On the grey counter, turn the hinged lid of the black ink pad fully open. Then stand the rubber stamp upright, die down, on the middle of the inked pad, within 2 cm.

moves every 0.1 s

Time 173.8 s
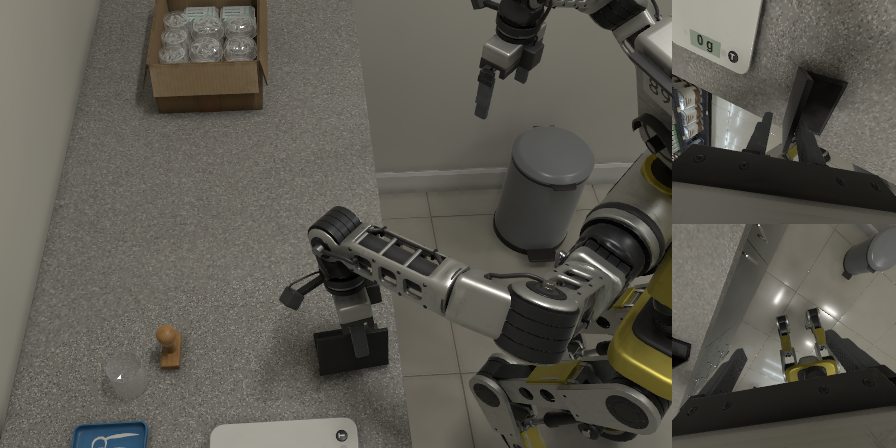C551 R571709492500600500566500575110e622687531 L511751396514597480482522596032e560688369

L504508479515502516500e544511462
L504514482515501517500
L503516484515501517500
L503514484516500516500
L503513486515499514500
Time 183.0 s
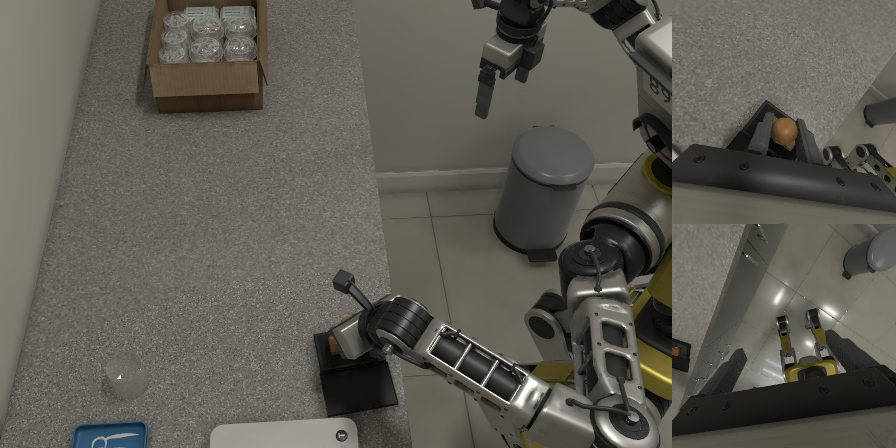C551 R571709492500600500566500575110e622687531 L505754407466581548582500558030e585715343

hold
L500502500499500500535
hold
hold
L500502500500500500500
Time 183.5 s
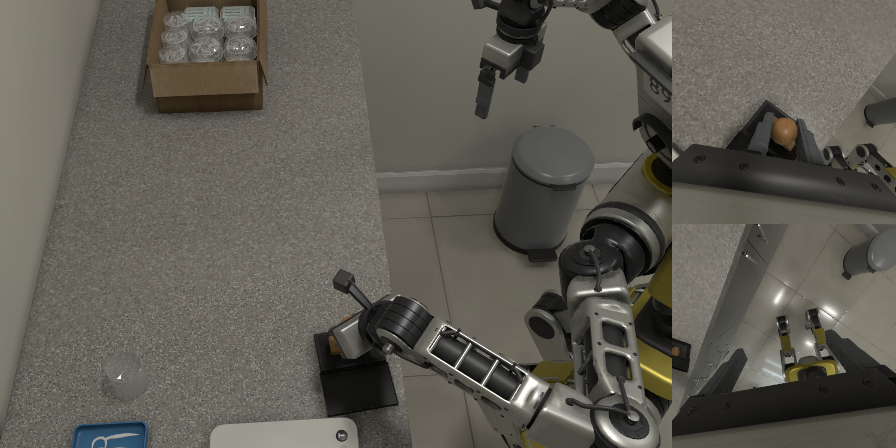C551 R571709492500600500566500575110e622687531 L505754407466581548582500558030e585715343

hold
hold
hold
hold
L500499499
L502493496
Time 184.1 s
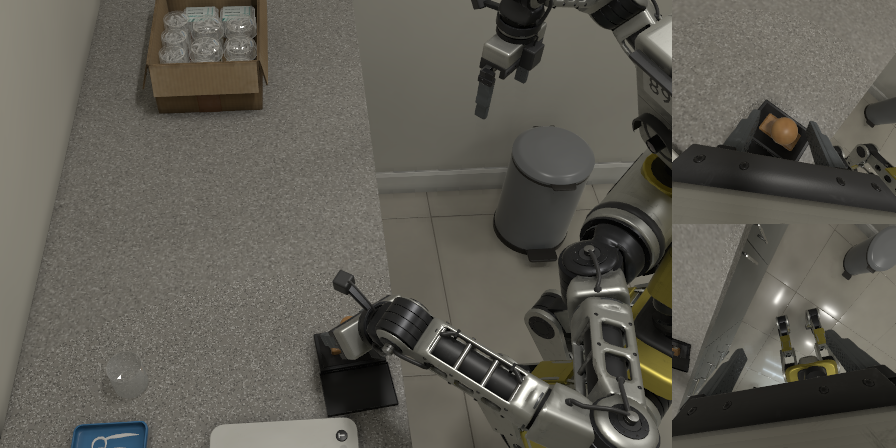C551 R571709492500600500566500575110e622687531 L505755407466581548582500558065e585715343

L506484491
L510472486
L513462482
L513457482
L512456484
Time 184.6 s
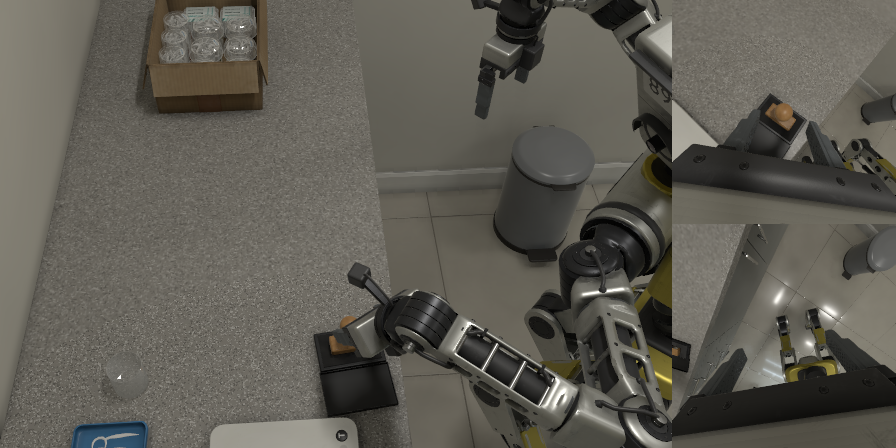C551 R571709492500600500566500575110e622687531 L510739399465581548582501558065e591714343

L509461488
L506468491
L503481496
L501494499
hold
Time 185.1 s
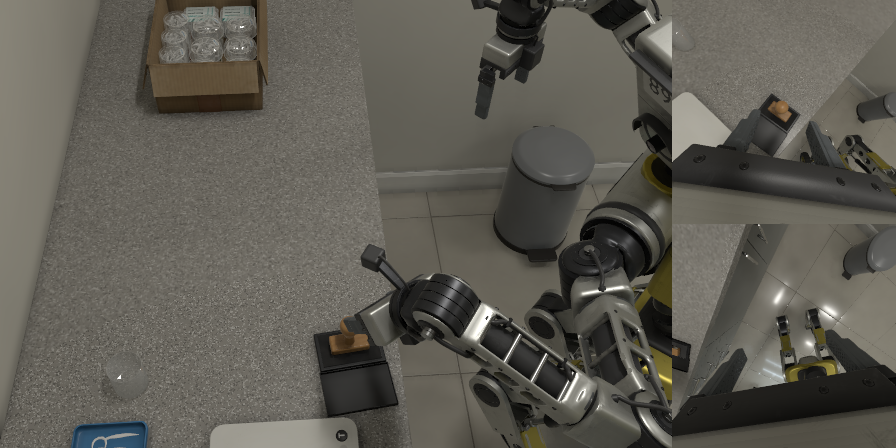C551 R571709492500600500566500575110e622687531 L513725395466581548582500558065e592712343

hold
L500500500
hold
hold
hold
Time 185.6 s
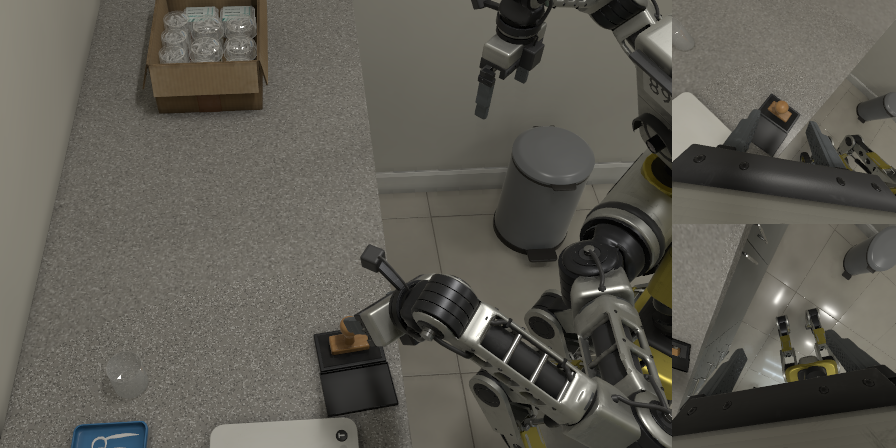C551 R571709492500600500566500575110e622687531 L513725395466581548582500558065e592712343

hold
hold
hold
hold
hold
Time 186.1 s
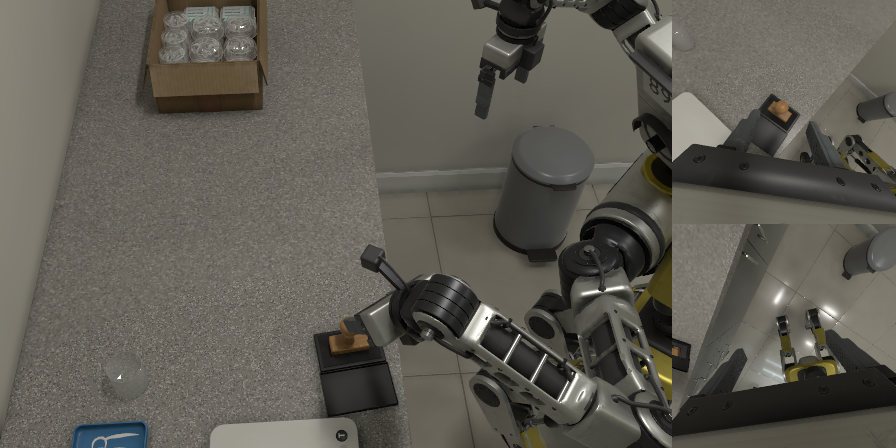C551 R571709492500600500566500575110e622687531 L513725395466581548582500558065e592712343

done
